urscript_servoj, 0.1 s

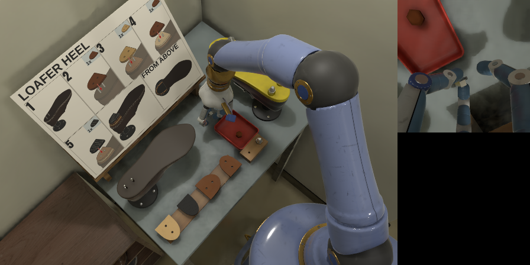R joints 28 41 14 96 2 46 -54, 533 -108 49, 1 18 -98, 82 57 11, 24, tips 0 -10 145, 25 14 147, -20 11 150. Torso joints 514. Base. Camera 206 227 1008, 30 -26 -92, -74 -68 -5
servoj([0.4896, 0.7191, 0.2390, 1.6796, 0.0263, 0.8025, -0.9371])
rq_move(211)
set_thumb([0.000, -0.010, 0.145])
set_index([0.025, 0.014, 0.147])
set_middle([-0.020, 0.011, 0.150])
set_torso([0.514])
set_base([0.000, 0.000, 0.0000])

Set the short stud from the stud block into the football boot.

servoj([0.4702, 0.6834, 0.2326, 1.7229, -0.0364, 0.7951, -0.9847])
rq_move(239)
set_thumb([0.000, -0.006, 0.143])
set_middle([-0.013, 0.005, 0.146])
set_base([0.000, 0.000, 0.0001])
